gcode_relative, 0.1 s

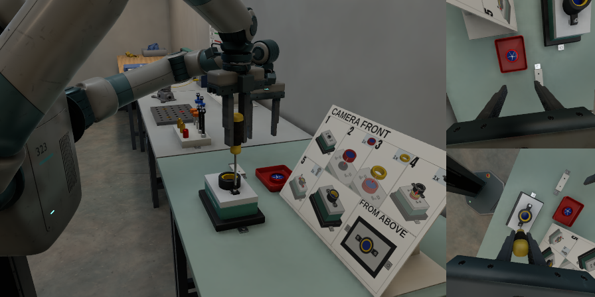R 509 113 224, 0 1 -100, 85 53 0, 29. L 616 397 136, 0 0 -100, -97 -26 0, 75. Base. Camera 449 -660 511, 3 93 -37, 100 -4 -1

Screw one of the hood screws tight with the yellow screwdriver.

T1 G91 G1 X-0.1 Y-0.2 Z1.3 A-0.1 B0.1 C11.0 S19.5
